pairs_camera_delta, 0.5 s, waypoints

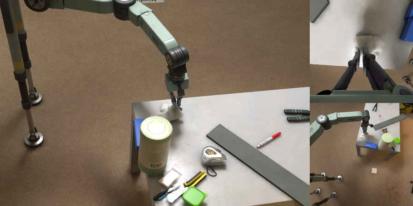R 88 -2 1807, 3 68 73, -98 15 -11, 7. Camera 1800, 7 -70 -71

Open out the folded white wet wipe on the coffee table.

position x=+36 y=+30 z=+42 rotation rx=+0.6 ry=+2.2 rz=-2.1 grip=+15
